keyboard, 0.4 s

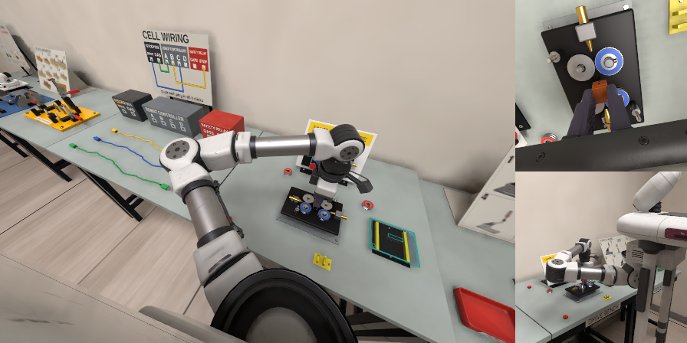R 193 456 310, 0 100 0, -42 0 -91, 17. Base. Camera 552, 0 72 69, 100 0 0

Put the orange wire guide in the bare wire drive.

> f4 x17
